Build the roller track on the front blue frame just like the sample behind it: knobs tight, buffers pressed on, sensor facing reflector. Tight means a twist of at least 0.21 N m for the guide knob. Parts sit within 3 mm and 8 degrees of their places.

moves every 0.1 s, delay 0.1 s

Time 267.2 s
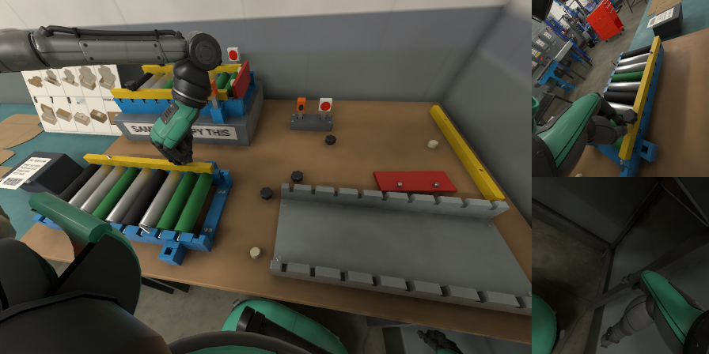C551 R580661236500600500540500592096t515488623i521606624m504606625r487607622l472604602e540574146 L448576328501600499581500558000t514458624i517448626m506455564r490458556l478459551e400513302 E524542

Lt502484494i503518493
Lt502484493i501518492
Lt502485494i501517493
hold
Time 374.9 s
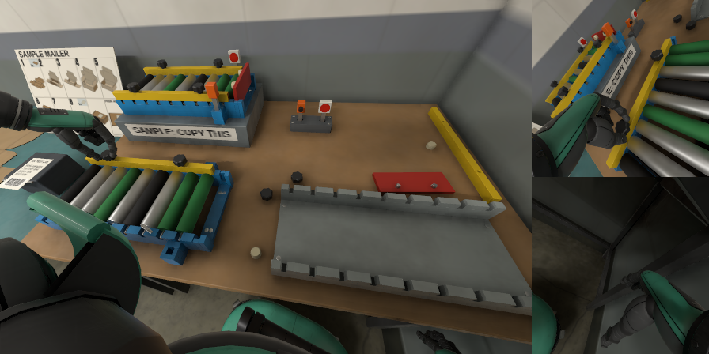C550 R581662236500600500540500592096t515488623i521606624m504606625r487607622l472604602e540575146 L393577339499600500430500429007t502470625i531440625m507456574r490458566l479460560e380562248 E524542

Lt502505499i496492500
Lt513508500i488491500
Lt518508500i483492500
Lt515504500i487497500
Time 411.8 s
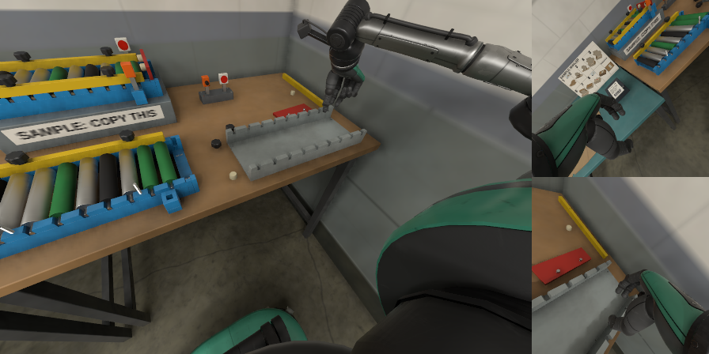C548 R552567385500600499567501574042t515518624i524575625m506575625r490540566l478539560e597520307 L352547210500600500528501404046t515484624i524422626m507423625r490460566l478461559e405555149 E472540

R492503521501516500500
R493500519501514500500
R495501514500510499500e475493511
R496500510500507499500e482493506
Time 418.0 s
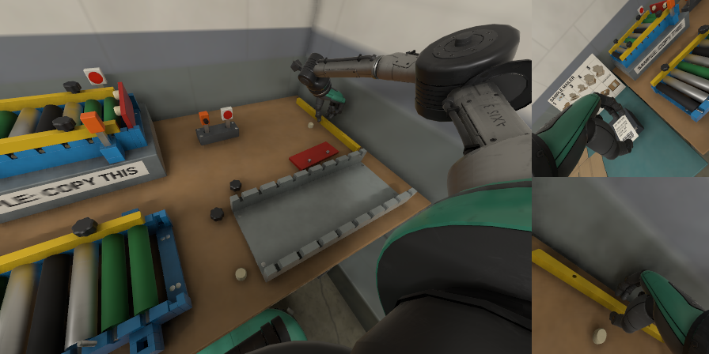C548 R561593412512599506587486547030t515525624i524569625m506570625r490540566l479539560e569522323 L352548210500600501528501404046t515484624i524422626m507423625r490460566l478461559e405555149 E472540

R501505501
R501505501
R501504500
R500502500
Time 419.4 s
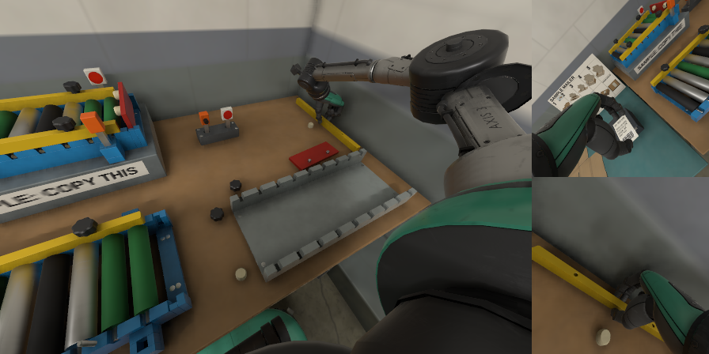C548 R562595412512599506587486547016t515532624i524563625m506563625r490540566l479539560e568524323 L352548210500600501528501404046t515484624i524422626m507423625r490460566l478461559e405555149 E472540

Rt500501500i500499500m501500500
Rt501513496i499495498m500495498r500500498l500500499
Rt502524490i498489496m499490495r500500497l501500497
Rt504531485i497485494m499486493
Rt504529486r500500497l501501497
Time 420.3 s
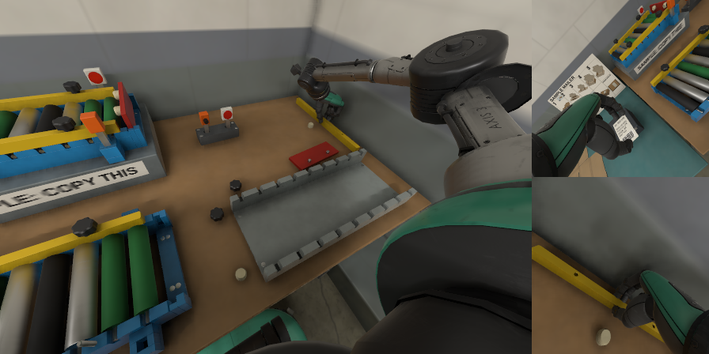C548 R562596412512599506587486547010t515536624i524561625m505561625r490540561l479539555e568524323 L352548210500600501528501404046t515484624i524422626m507423625r490460566l478461559e405555149 E472540

Ri496484494r500501497l500501498
R500495499
R499488499
R496480498r500501499l500501498
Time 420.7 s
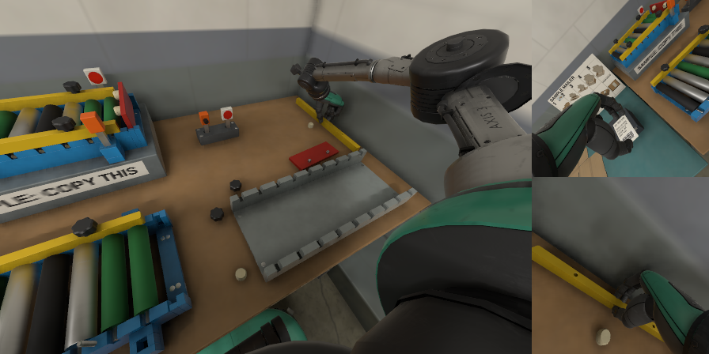C548 R562595412512599506587486547010t515536624i523561625m506561625r490540558l478540553e568523323 L352548210500600501528501404046t515484624i524422626m507423625r490460566l478461559e405555149 E472540

R492474495
R488469489
R483466483500499500500r500501499
R480465480500498500500
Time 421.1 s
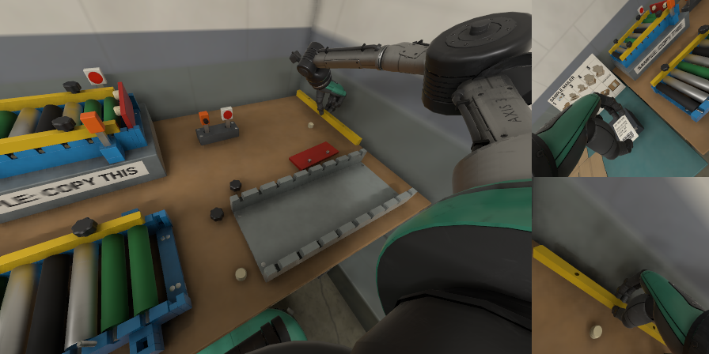C548 R558585410512599507587486547010t515536624i523561625m506561625r490541557l478541551e570518322 L352548210500600501528501404046t515484624i524422626m507423625r490460566l478461559e405555149 E472540

R479467479500498500500
R480471479500498500500
R480474479499497500500
R479480477499494500500
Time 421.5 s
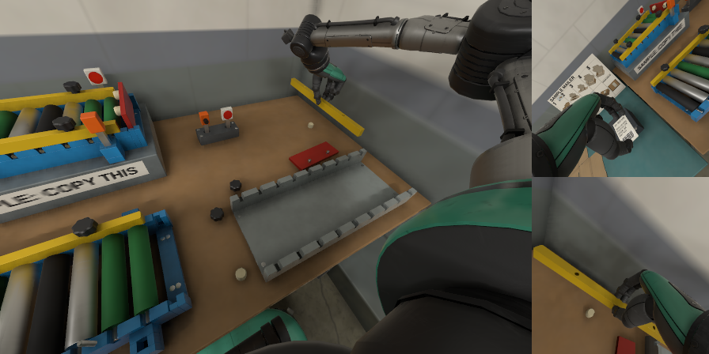C548 R550571401512599508586486550010t515536624i523561625m506561624r490542556l478541551e574511318 L352548210500600501528501404046t515484624i524422626m507423625r490460566l478461559e405555149 E472540

R478487474500490500500
R479492472500487500500
R480496471499486500500t503529487r499501499l500501500
R481498471499486500500
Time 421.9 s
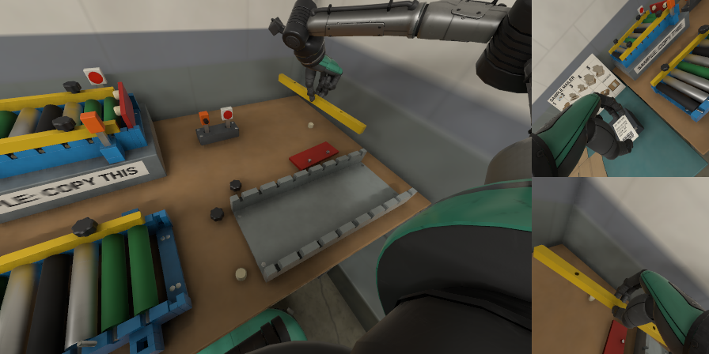C548 R540564390511599510578485561010t515536624i523561625m506561624r490542556l478541551e579507315 L352548210500600501528501404046t515484624i524422626m507423625r490460566l478461559e405555149 E472540

R480499472499486500500
R480499472499486500500
R480499471499486501500e511504494
R480499472500486501500
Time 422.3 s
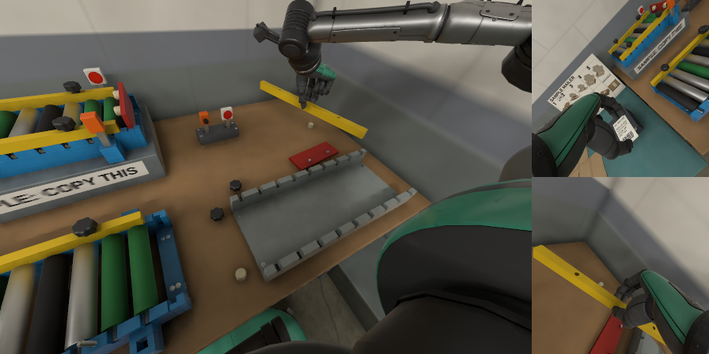C548 R532564378509599511563485576010t515536624i522561625m506561624r489543556l478542551e585506311 L352548210500600501528501404046t515484624i524422626m507423625r490460566l478461559e405555149 E472540

R480499473500486500500
R479498475499486500500
R479499476499486500500
R478499478500486500500
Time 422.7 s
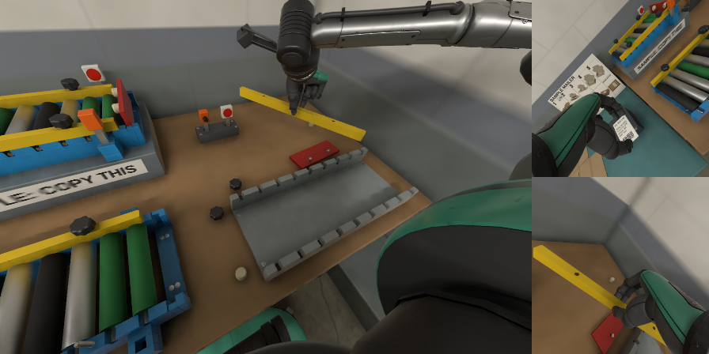C549 R523563365506599513546486588010t515536624i522561625m506561624r489543556l478542551e588506309 L352547210500600501528501404046t515484624i524422626m507423625r490460566l478461559e405554149 E472540

R477499479500486500500
R477500480499486500500
R477500480499486500500
R477499480500486500500t502529487
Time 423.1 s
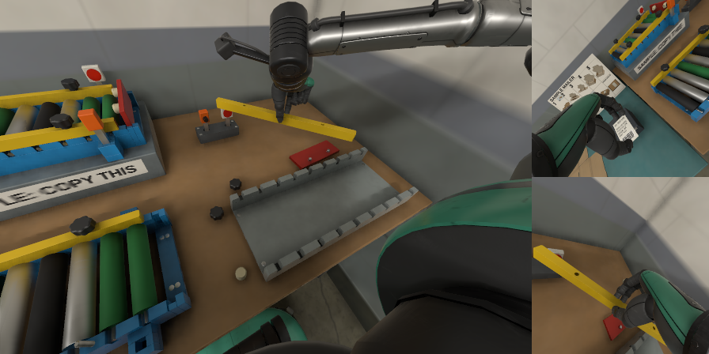C549 R513563356504599514526486595010t515536624i522561625m506561624r489543556l478542551e587504309 L352547210500600501528501404046t515484624i524422626m507423625r490460566l478461559e405554149 E472540

R476499481500486501500e495499503
R476499482499486501500
R478499483499486500500
R478500482500486500500
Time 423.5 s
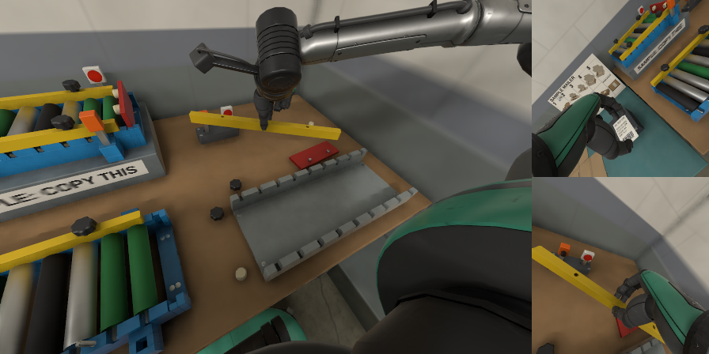C548 R502563348501599514505486599010t515536624i522561625m506561624r489543556l478542551e585503310 L352548210500600501528501404046t515484624i524422626m507423625r490460566l478461559e405555149 E472540

R477500481500486501500
R477501481500486501500
R477501482500486500500
R478501482500485500500
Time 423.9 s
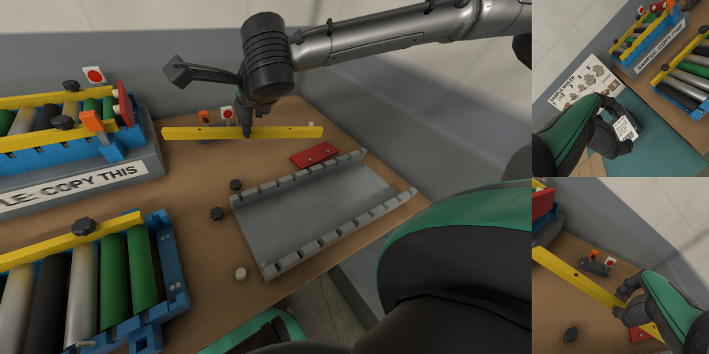C548 R492563340498599514484486598010t515536624i522561625m506561624r489543556l478542551e581501311 L352548210500600501528501404046t515484624i524422626m507423625r490460566l478461559e405555149 E472540

R478500483500485500500
R479500484500487500500e492500504
R481500486499489500500
R485499488499490501500
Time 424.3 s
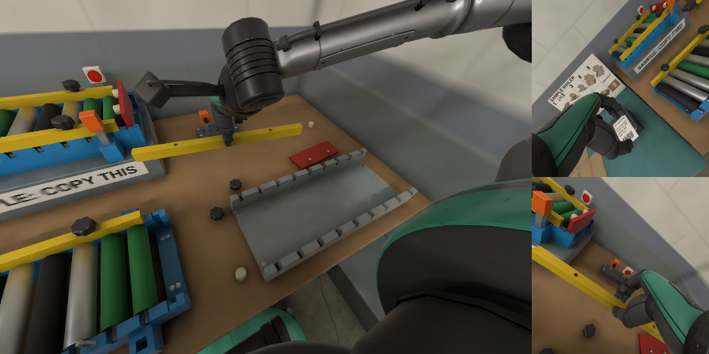C548 R482564333496599513464486592010t515536624i522561625m506561624r489543556l478542551e577499312 L352547210500600501528501404046t515484624i524422626m507423625r490460566l478461559e405555149 E472540

R489498491500493501500
R494499494500496500500
R497499497
hold
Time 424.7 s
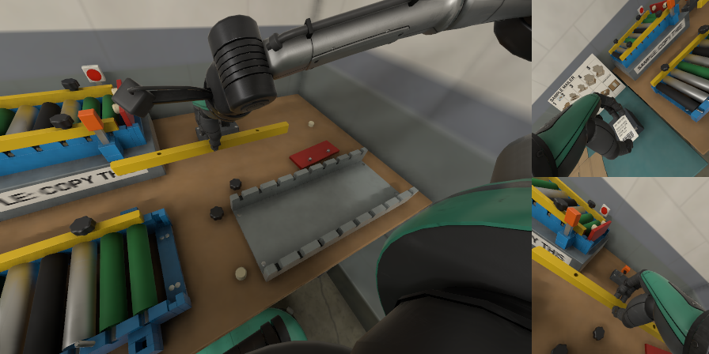C549 R477563328494599512454486588010t515536624i522561625m506561624r489543556l478542551e574498312 L352547210500600501528501404046t515484624i524422626m507423625r490460566l478461559e405554149 E472540

R500500500500500501500
hold
R501499500
B499501500
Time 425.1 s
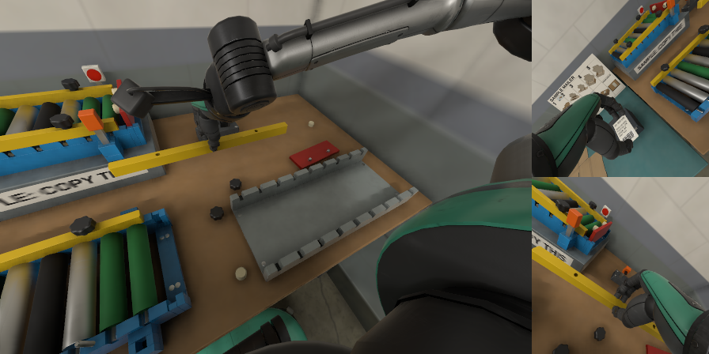C549 R477563328493599512454486587010t515536624i522561625m506561624r489543556l478542551e574498312 L352547210500600501528501404046t515484624i524422626m507423625r490460566l478461559e405554149 E472540

B498504500
B495508500
B492513500
B489517500
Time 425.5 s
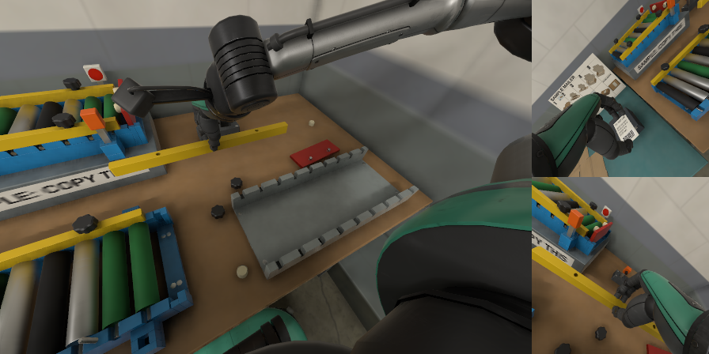C549 R477563328493599512454486588010t515536624i522561625m506561624r489543556l478542551e574498312 L352547210500600500528500404046t515484624i524422626m507423625r490460566l478461559e405554148 E472540

B487521500
B484525500
B482529500
B480532500
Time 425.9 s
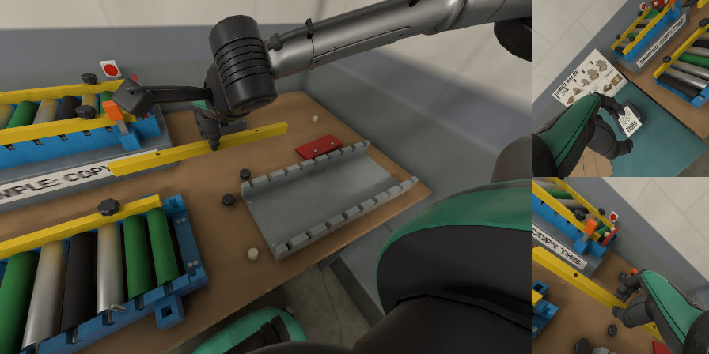C549 R477563328493599512454486587010t515536624i522561625m506561624r489543556l478542551e574498312 L352547210500600500528501404046t515484624i524422626m507423625r490460566l478461559e405554148 E472540

B478535499
B476537499
B475539500
B474541500
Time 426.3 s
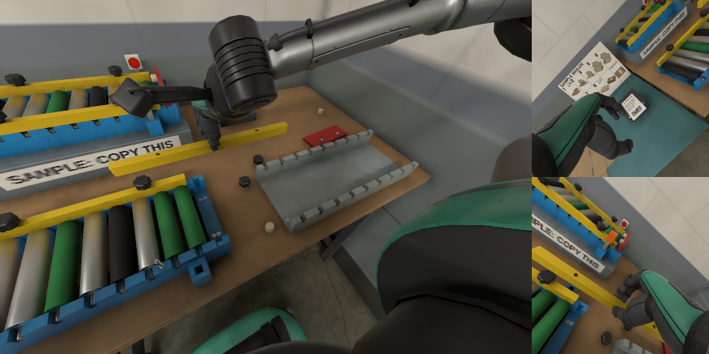C549 R477563328493599512454486587010t515536624i522561625m506561624r489543556l478542551e574498312 L352547210500600500528501404046t515484624i524422626m507423625r490460566l478461559e405554149 E472540

B474542500
B473542500
B473542500
B473542499
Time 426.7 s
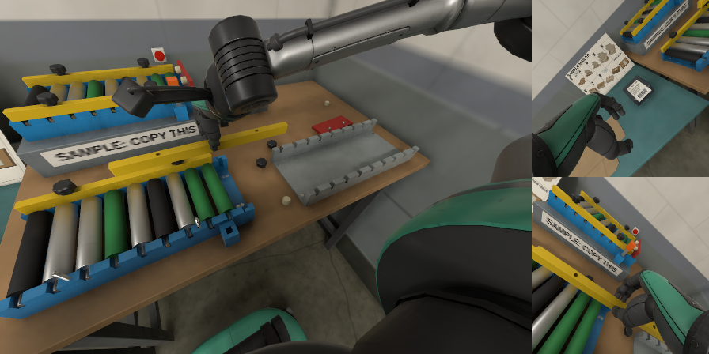C549 R477563328493599512454486587010t515536624i522561625m506561624r489543556l478542551e575498312 L352547210500600501528501404046t515484624i524422626m507423625r490460566l478461559e405554149 E472540

B474542500
B475541500
B476538500
B477536500
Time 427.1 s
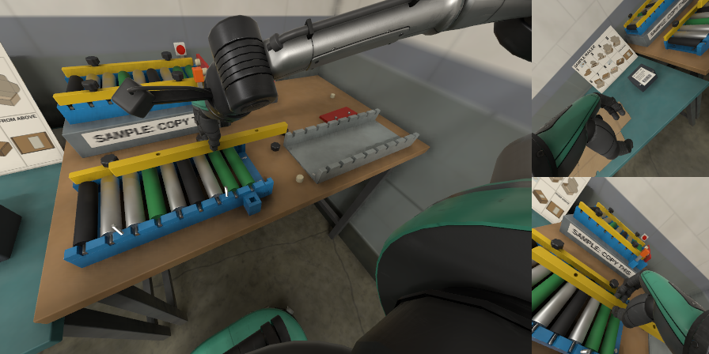C548 R477563328493599512454486587010t515536624i522561625m506561624r489543556l478542551e574498313 L352547210500600501528501404046t515484624i524422626m507423625r490460566l478461559e405555149 E472540

B478534500
B480531499
B483527500
B485524500
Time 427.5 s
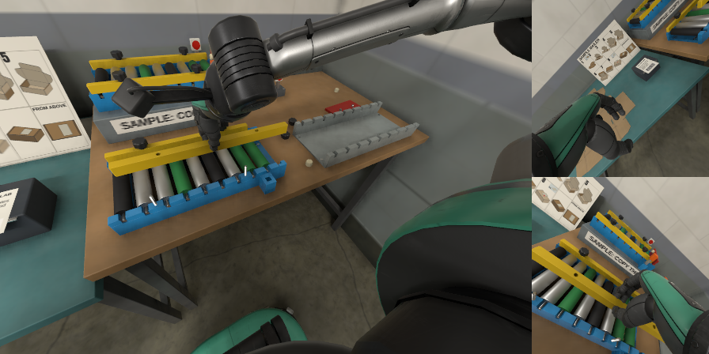C548 R477563328493599512454486587010t515536624i522561625m506561624r489543556l478542551e574498313 L352547210500600501528501404046t515484624i524422626m507423625r490460566l478461559e405555149 E472540

B488520500
B490515500
Rt501529487i499484494 B493511500
B496507500
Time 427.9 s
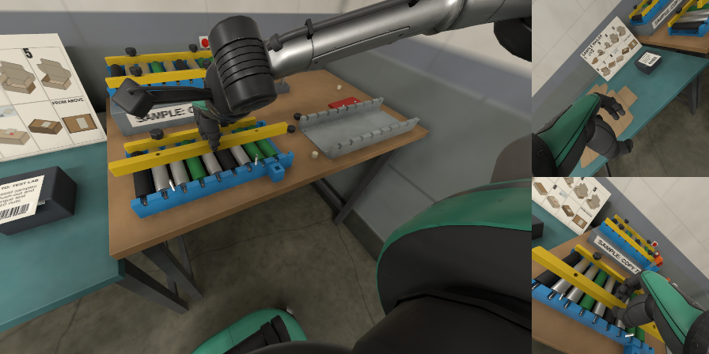C548 R477563328493599512454486587010t515536624i522561625m506561624r489543556l478542551e575498313 L352547210500600501528501404046t515484624i524422626m507423625r490460566l478461559e406555149 E472540

hold
hold
Rt504530487i497487495
hold
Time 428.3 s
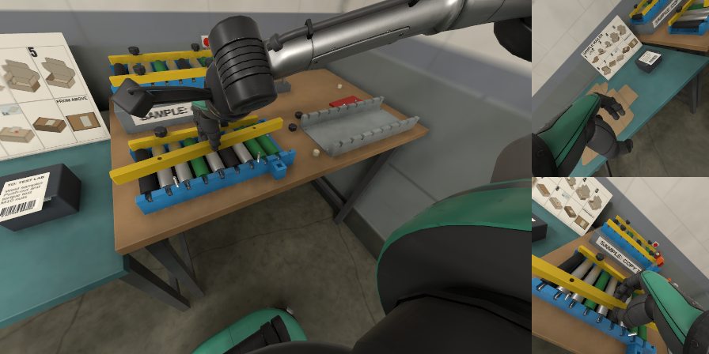C548 R477563328493599512454486587010t513535624i524559625m506561625r489543556l478542551e574498312 L352547210500600501528501404046t515484624i524422626m507423625r490460566l478461559e405555149 E472540

hold
hold
hold
hold
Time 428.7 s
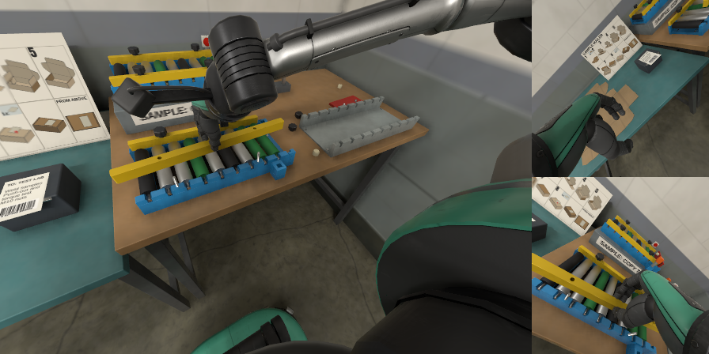C548 R477563328493599512454486587010t513535624i523559625m506561625r489543556l478542551e574498313 L352547210500600501528501404046t515484624i524422626m507423625r490460566l478461559e405554149 E472540

E503501
E521505
Rt505530486i498486494 E546512
E566518
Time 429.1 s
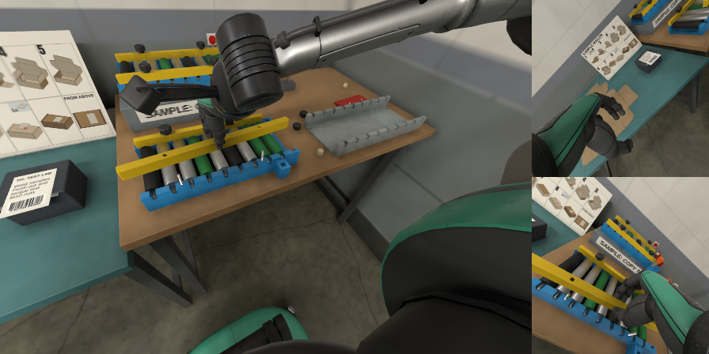C549 R481563329494599513457486589010t513535624i523559625m506561625r489543556l478542551e578498309 L351547216500600501524501403046t515484624i524422626m507423625r490460566l478461559e402554153 E474541

E567519
E547513
hold
hold
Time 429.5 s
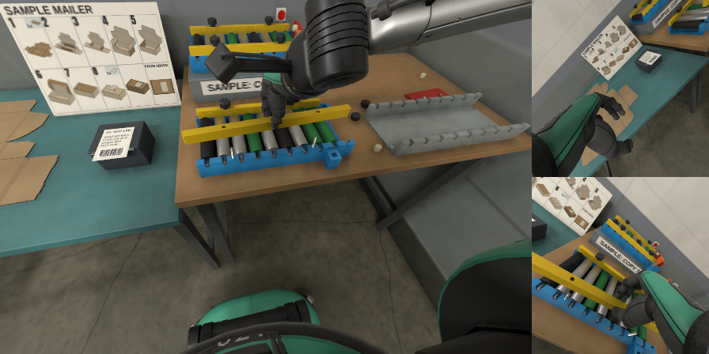C554 R506561332497599514481486597010t514535624i524559625m506561625r489543556l478542551e595496288 L352545254500600501499501400046t515484624i524422626m507423625r490460566l478461559e386553181 E489545

hold
hold
Rt506530487
hold
hold
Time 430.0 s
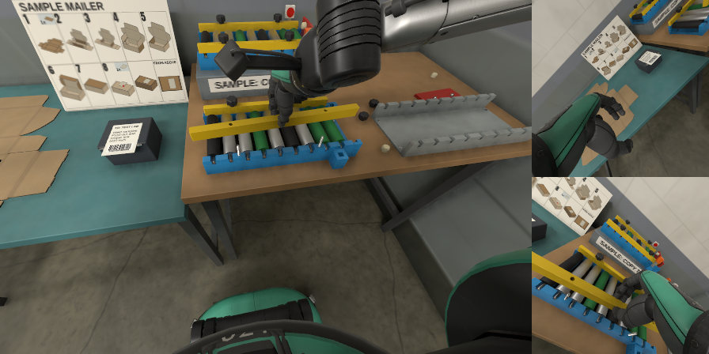C555 R508561331497599514483486597010t514535624i524559625m506561625r489543556l478542551e596496286 L353545257500600501498501400046t515484624i524422626m507423625r490460566l478461559e385553183 E490545

R501502500499501500500
R501505500499502500500
R502508500498503499500
R503509499497503499500
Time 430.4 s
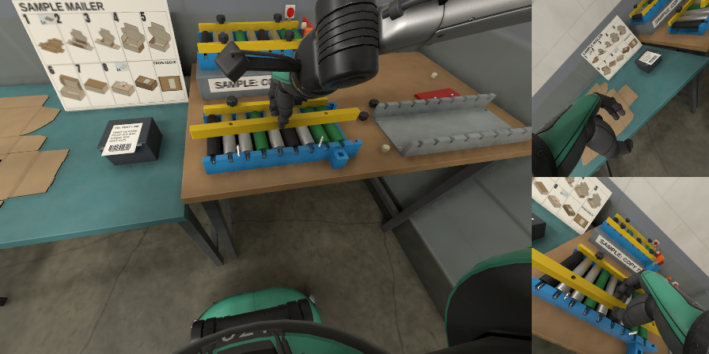C555 R508563332498599513484487598010t515535624i524559625m506560624r489543556l478542551e596496287 L353545257500600501498501400046t515484624i524422626m507423625r490460566l478461559e385553183 E490545

R504511500497503500500
R504513500497504500500
R503512500498503499500
R501510500
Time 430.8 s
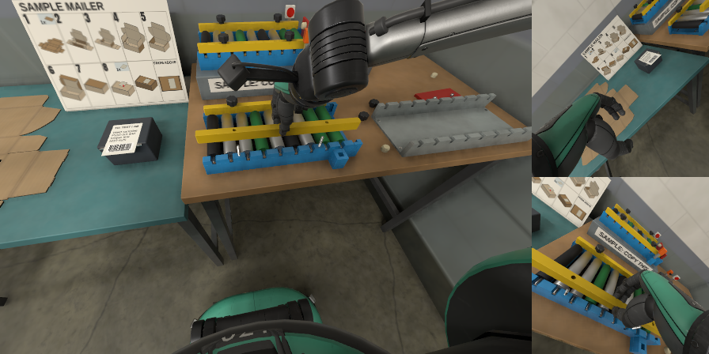C555 R510568331499600508489492599010t515535624i524559625m506560624r489543556l478542551e594497289 L353545257500600501498501400046t515484624i524422626m507423625r490460566l478461559e385553183 E490545

R500507500
R500505499499500500500
R500503499
hold
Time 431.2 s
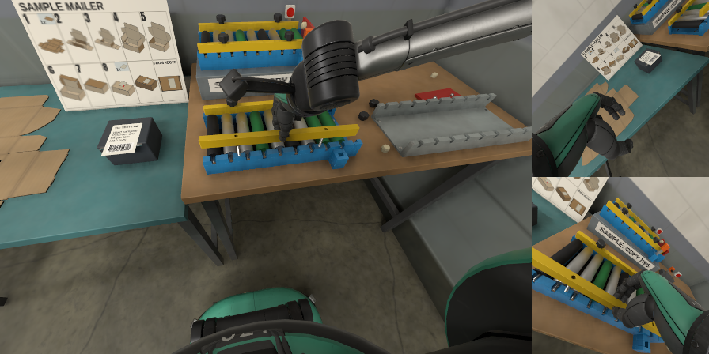C555 R510571331500600507490493599010t515535624i524559625m506560624r489543556l478542551e593498290 L353545257500600501498501400046t515484624i524422626m507423625r490460566l478461559e385553183 E490545

hold
hold
R501499501
R501500501500499500500t506530486m499486494
hold
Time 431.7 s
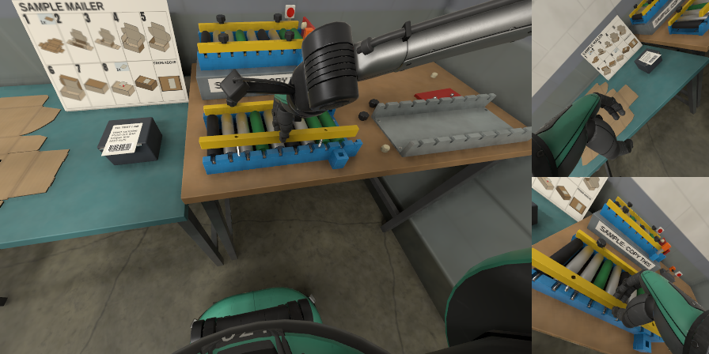C555 R510572332500600507490493599010t515535624i524559625m506560624r489543556l478542551e593498290 L353545257500600501498501400046t515484624i524422626m507423625r490460566l478461559e385553183 E490545

R500500500500498500500
R500500500
R500500500501499500500
hold
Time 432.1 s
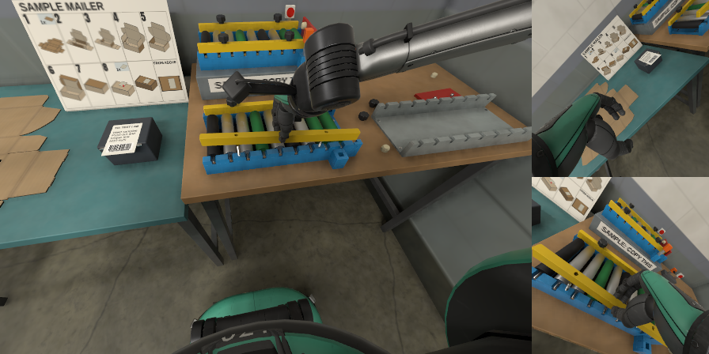C555 R510572332500600507488493599010t516535624i524560625m505559624r489543556l478542551e594499290 L353545257500600501498501400046t515484624i524422626m507423625r490460566l478461559e385553183 E490545

hold
hold
hold
hold
hold
hold
Rt503531486i497485494m500488494
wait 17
Rt502530486
hold
hold
R500500500
hold
hold
hold
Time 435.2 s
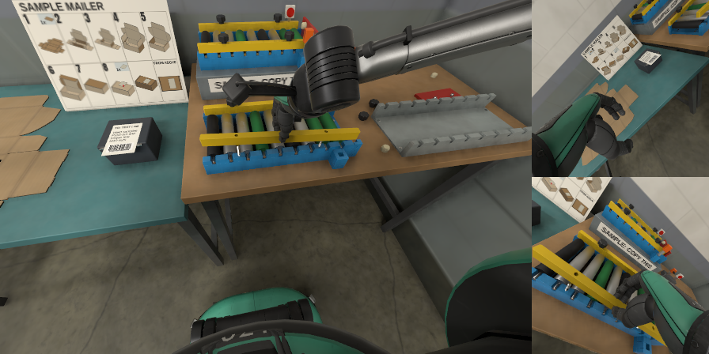C555 R510572332500600508488492599010t515535624i524560625m505560624r489543556l478542551e594499290 L353545257500600501498501400046t515484624i524422626m507423625r490460566l478461559e385553183 E490545

hold
R500499500499499500500
R500499500499498500500
R500499500500497500500
R500499500500497500500
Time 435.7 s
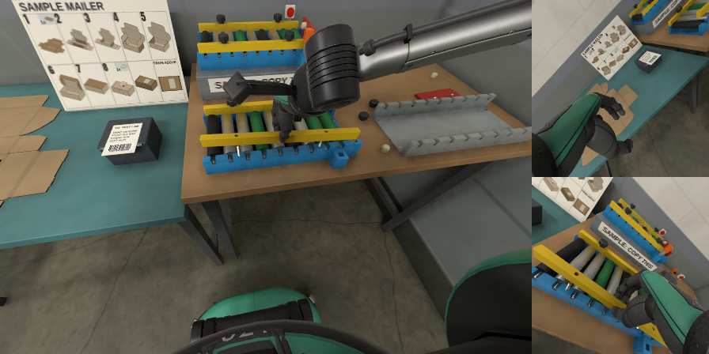C555 R510572332500600507486493599010t515535624i524560625m505560624r489543556l478542551e594499290 L353545257500600501498501400046t515484624i524422626m507423625r490460566l478461559e385553183 E490545

R501499500500497500500
R501499500499497500500
R500500499499497500500
R499500499500497501500
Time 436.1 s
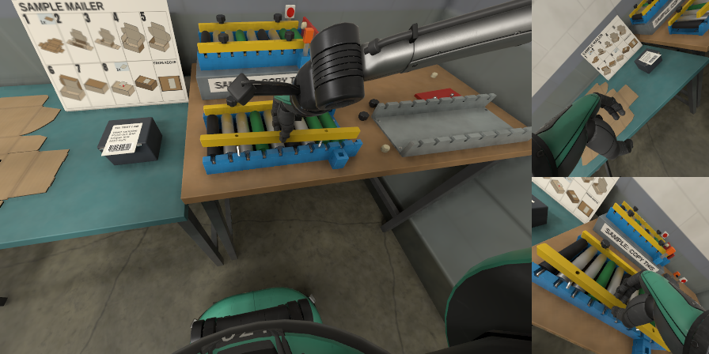C555 R510572332500600506482494598010t516535624i524560625m505559624r489543556l478542551e596499289 L353545257500600501498501400046t515484624i524422626m507423625r490460566l478461559e385553183 E490545

R500499499500497501500
R500499500
hold
Rt500530486i497483493m500489495
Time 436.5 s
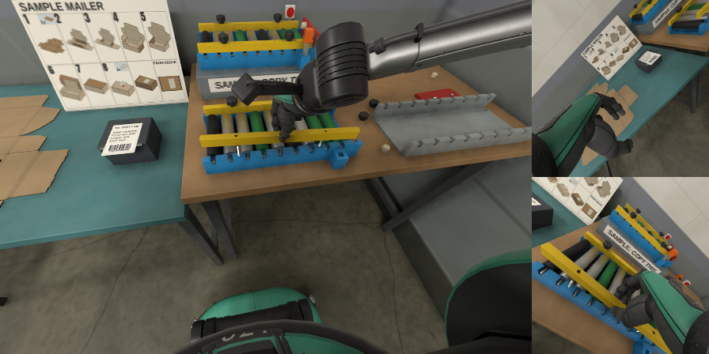C555 R510572332498600506479494598010t517535624i524561625m505559624r489543556l478542551e597500288 L353545257500600501498501400046t515484624i524422626m507423625r490460566l478461559e385553183 E490545

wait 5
R501498500
R501497500
R500497499
hold
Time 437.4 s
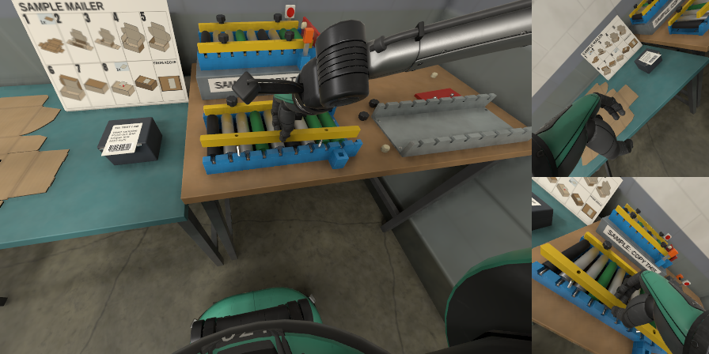C555 R510572332498600506479494598010t516535624i523561625m505559624r489543556l478542551e597500288 L353545257500600501498501400046t515484624i524422626m507423625r490460566l478461559e385553183 E490545

R500498499t499530486
hold
hold
hold
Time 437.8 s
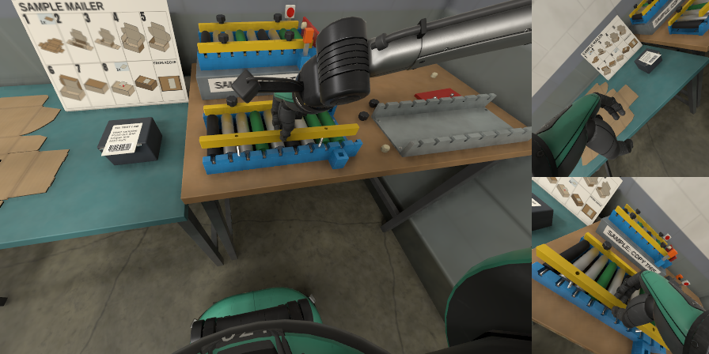C555 R510571332498600506479494598010t514535624i523560625m505560625r489543556l478542551e597500288 L353545257500600501498501400046t515484624i524422626m507423625r490460566l478461559e385553183 E490545

Rt504529487i499485494m500485493
hold
hold
hold
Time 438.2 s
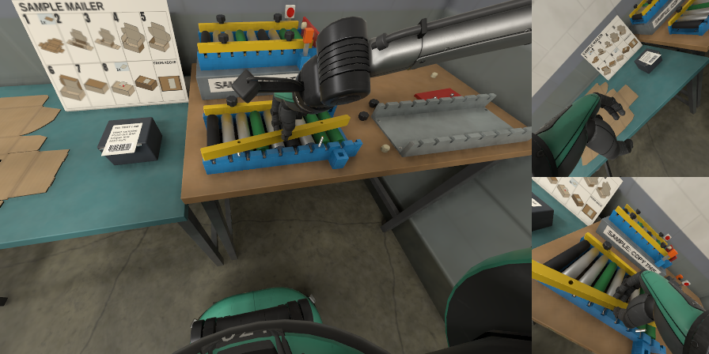C555 R510571332498600506479494597010t512536624i524559625m506562625r489543556l478542551e597500288 L353545257500600501498501400046t515484624i524422626m507423625r490460566l478461559e385553183 E490545

Rt506529487i497487495
hold
hold
hold
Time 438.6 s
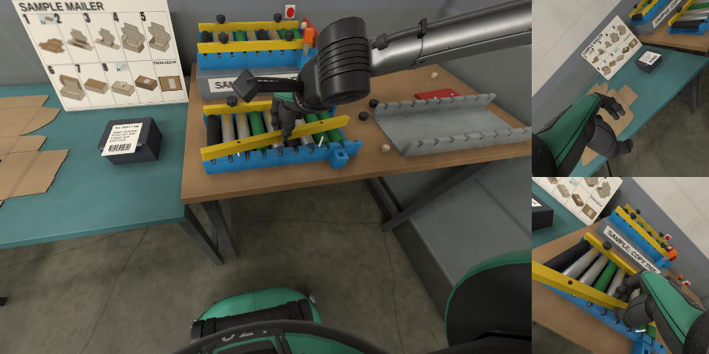C555 R510571332498600506479494598010t512535624i525559625m507562625r489543556l478542551e597500288 L353545257500600501498501400046t515484624i524422626m507423625r490460566l478461559e385553183 E490545

hold
hold
Rt506530487
hold
hold
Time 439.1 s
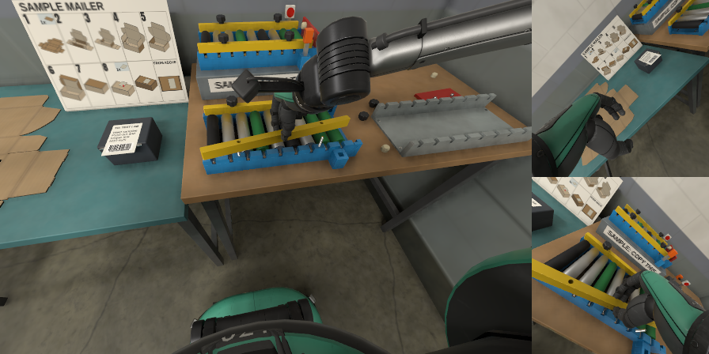C555 R510571332498600506479494598010t513535624i525559625m507562625r489543556l478542551e597500288 L353545257500600501498501400046t515484624i524422626m507423625r490460566l478461559e385553183 E490545

Rt507530486i496486494
hold
hold
hold
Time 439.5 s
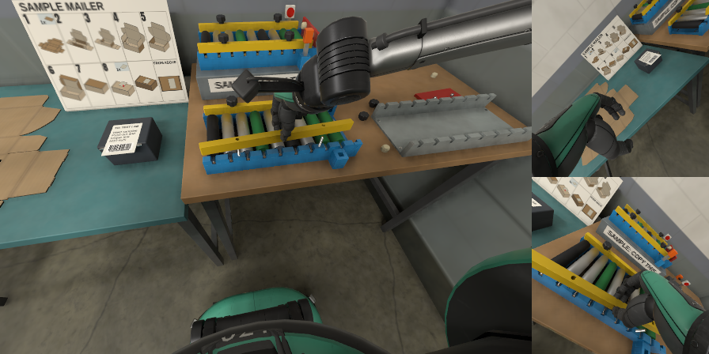C555 R510571332498600506479494597010t514535624i523560625m506561625r489543556l478542551e597500288 L353545257500600501498501400046t515484624i524422626m507423625r490460566l478461559e385553183 E490545

hold
hold
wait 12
R500500500500500499500
hold
